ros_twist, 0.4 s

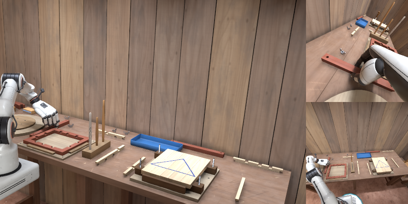R 719 297 23, 24 -1 -97, -3 -100 0, 10, tips 23 44 177, 25 89 178, 9 62 99, -14 57 88, -30 57 79. Base. Camera -838 -1118 790, 88 39 -27, 42 -90 6

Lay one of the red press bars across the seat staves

twist: {linear: {x: 0.001, y: 0.000, z: 0.012}, angular: {x: 0.00, y: 0.00, z: 0.00}}
gripper: {position: 0.000}
thumb: {thumb_x: 0.000, thumb_y: -0.003, thumb_z: 0.000}
index: {index_x: -0.001, index_y: -0.002, index_z: 0.000}
middle: {middle_x: 0.000, middle_y: 0.001, middle_z: -0.011}
ring: {ring_x: -0.001, ring_y: 0.003, ring_z: -0.010}
little: {little_x: -0.002, little_y: 0.003, little_z: -0.008}
cmd_vel: {linear: {x: 0.000, y: 0.000}, angular: {z: 0.000}}
